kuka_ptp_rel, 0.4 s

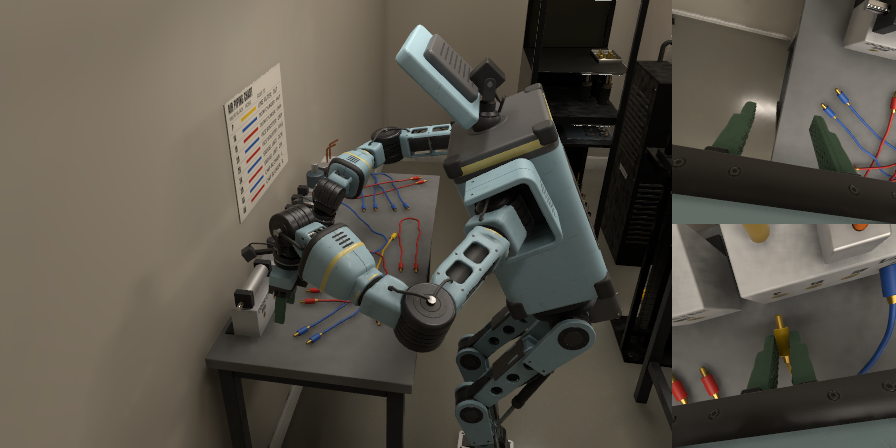R joints 107 10 -94 81 64 -78 76, 574 1 55, 31 -1 -95, -2 -100 0, 14. L joints 85 67 -43 102 78 -102 27, 503 439 189, 16 0 -99, -1 -100 0, 60. Torso joints 416. Base. Camera 148 1340 916, 22 -85 -48, -97 -23 -4

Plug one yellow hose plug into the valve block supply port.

R: PTP_REL {A1 -0.40, A2 0.14, A3 -0.36, A4 -0.67, A5 0.22, A6 1.29, A7 -1.92}
R: GRIP(0.2)
L: PTP_REL {A1 0.06, A2 -0.04, A3 0.00, A4 -0.03, A5 -0.01, A6 -0.05, A7 0.00}
